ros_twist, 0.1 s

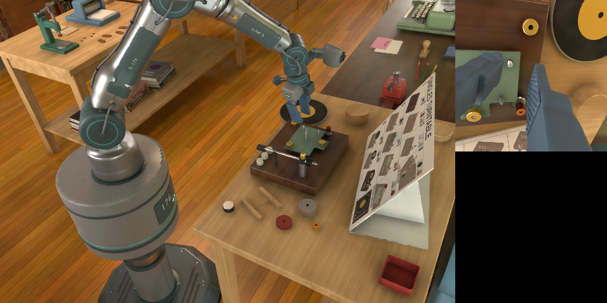R 569 308 113, 13 20 -97, 47 85 24, 31. Base. Camera 663 -803 876, -25 73 -63, 97 24 -10

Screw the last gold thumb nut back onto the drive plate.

twist: {linear: {x: -0.081, y: 0.092, z: -0.098}, angular: {x: 0.00, y: -0.04, z: 0.69}}
gripper: {position: 0.031}
cmd_vel: {linear: {x: 0.000, y: 0.000}, angular: {z: 0.00}}
